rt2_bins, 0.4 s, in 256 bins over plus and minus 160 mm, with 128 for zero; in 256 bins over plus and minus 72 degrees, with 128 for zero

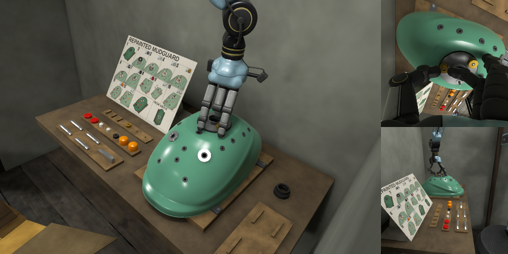R 746 -128 212, 0 0 -100, -96 -29 0, 13, tips 0 -20 158, 30 95 177, 0 17 160, -30 95 176. Base. Camera 148 -490 626, 64 52 -57, 66 -74 7

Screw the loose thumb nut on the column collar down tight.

0 128 129 128 128 128 85 254 128 127 129 128 128 128 128 128 128 128 128 128 128 128 128
